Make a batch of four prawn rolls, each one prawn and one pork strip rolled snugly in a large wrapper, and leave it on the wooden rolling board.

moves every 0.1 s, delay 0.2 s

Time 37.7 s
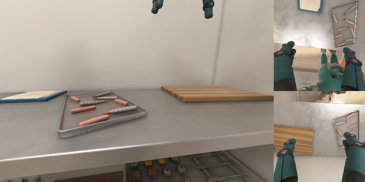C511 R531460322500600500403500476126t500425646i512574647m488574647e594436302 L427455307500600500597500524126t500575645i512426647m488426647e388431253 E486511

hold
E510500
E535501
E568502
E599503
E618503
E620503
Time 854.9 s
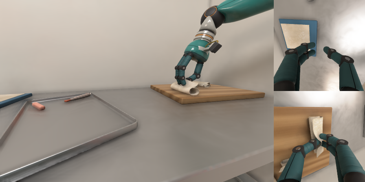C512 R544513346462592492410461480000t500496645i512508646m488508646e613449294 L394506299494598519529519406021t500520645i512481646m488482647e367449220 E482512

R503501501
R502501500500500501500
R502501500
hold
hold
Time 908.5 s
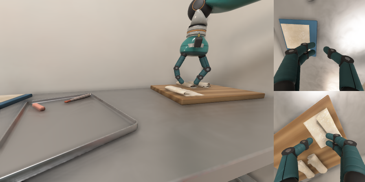C512 R548512347494600498407495537034t500474645i512525646m488525646e607445298 L395507299494598519529519406021t500520645i512481646m488482647e367449220 E482512

R501500500497551500500
R501500500497550499500e499496499
R500500500497550499500
R499499500497551500500
R500499500497551500500
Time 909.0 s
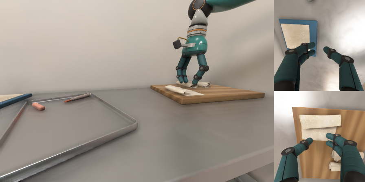C512 R548511347494600499477500597035t500473645i512526646m488526646e606443298 L394506299494598519529519406021t500520645i512481646m488482647e367449220 E482512

R500499500497550499500e498495500
R500500500496551499500
R500500500497551499500
R500501500497549499500
R500500500498540500500e499497499
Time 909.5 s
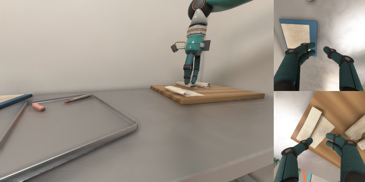C512 R548512347494600498575506566035t500473645i512526646m488526646e606442298 L394507299494598519529519406021t500520645i512481646m488482647e367449220 E482512

R500500500498528500500
R500500499499515500500
R500500500
hold
hold
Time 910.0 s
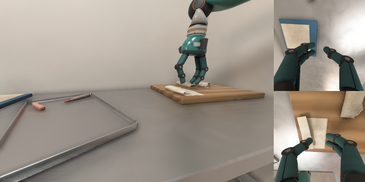C512 R548511347493600499596507526035t500473645i512526646m488526646e606441297 L395506299494598519529519406021t500520645i512481646m488482647e367449220 E482512

R497500499500500499500
R493500498500500498500
R489501497500499498500
R487501496501499497500
R486501496501499497500
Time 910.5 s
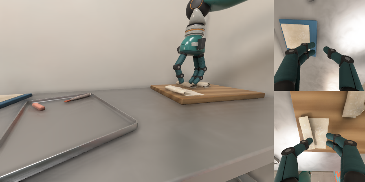C512 R546511347495600499596505526035t500473645i512526646m488526646e604441298 L394506299494598519529519406021t500520645i512481646m488482647e367449220 E482512

R485501496501500497500
R486503495501500497500
R487504496501500497500
R490506498
R494506499500500499500
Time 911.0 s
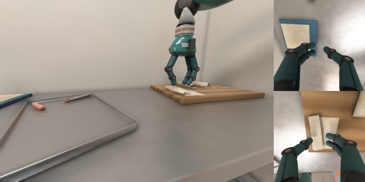C512 R538512344501600501596499527035t500473645i512526646m488526646e599439302 L395506299494598519529519406021t500520645i512481646m488482647e367449220 E482512

R498503500500500499500
R499501500
hold
hold
hold
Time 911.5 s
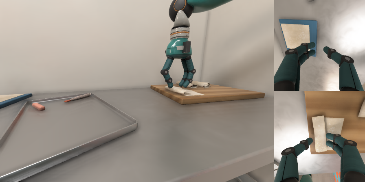C512 R536514344503600501596497527035t500473645i512526646m488526646e595439304 L395506299494598519529519406021t500520645i512481646m488482647e367449220 E482512

R500501500500499500500
R500501499
R499502498500498500500
R498503499
R498504499e497497501
R498504500
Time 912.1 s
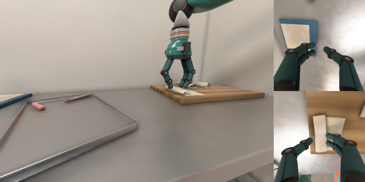C512 R535515343503600501595497530035t500473645i512526646m488526646e595440304 L395506299494598519529519406021t500520645i512481646m488482647e367449220 E482512

R499504500
R501505500
R501503500
R500502500
hold
